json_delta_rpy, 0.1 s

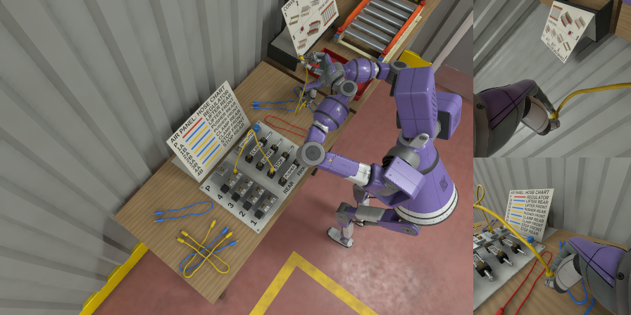R 575 -60 937, -18 55 -82, 95 32 0, 3, tips 15 33 124, 16 57 125, 7 45 63, -10 43 56. L 605 3 1302, 92 37 11, -37 93 -1, 2, tips 16 -35 124, 17 -58 126, 7 -45 63, -10 -43 56. Base. Camera 210 895 2370, 28 -32 -90, -78 -62 -2

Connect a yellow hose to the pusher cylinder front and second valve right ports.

{"right": {"position": {"x": -2.9, "y": -2.8, "z": 8.2}, "rotation": {"roll": 0.2, "pitch": 0.2, "yaw": 1.0}, "grip": 0.00}, "left": {"position": {"x": -1.1, "y": 1.7, "z": -2.8}, "rotation": {"roll": -1.8, "pitch": 3.7, "yaw": 0.3}, "grip": 0.00}}
